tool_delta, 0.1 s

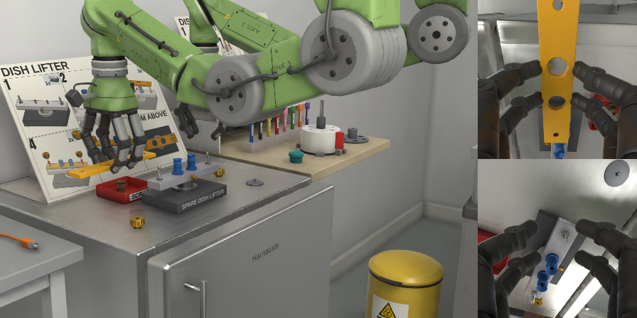R -70 294 1287, 0 100 0, 98 0 -21, 35, tips 18 -25 147, 18 26 146, -18 26 147, -18 -26 147. L -216 296 1049, 0 100 0, -80 0 60, 26, tips 18 20 146, 18 -21 146, -18 -21 146, -18 21 146. Base. Camera 422, 0 27 96, 100 -1 0

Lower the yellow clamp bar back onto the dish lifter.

R517500498500500484499t500500500i500500500m500500500r500500500 L482500500500500500485t500479490i500531486m500532484r500469485 B500500500
